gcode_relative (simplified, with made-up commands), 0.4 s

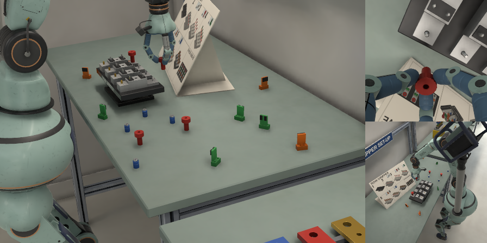R 396 31 128, 0 0 -100, 3 100 0, 20, tips 0 -18 145, 16 9 145, -15 9 145. Base. Camera -180 -1578 724, 33 84 -43, 92 -39 -6

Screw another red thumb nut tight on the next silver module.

G91 G1 X-14.0 Y33.9 Z4.2 A-0.3 B-0.2 C31.9 S5.3
